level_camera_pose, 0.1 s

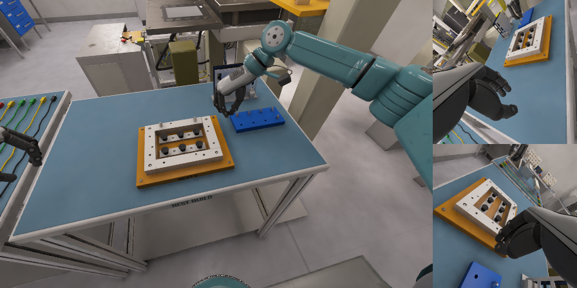R 36 354 428, -4 100 1, -99 -4 -13, 2, tips 15 37 125, 24 52 125, 6 56 126. L -398 309 196, 2 100 3, -52 4 -85, 29, tips 15 -25 124, 23 -69 125, 6 -69 126. Base. Head -14 50. Camera 445, 0 77 64, 100 0 0
R509588357496600501401496487002t500500500i500500500m500500500 L401577299502600503448504415029t500500500i500500500m500500500 B500500500 E500500

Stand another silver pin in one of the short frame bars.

R493587353495600502401495484000t498508498i499499499m500493497
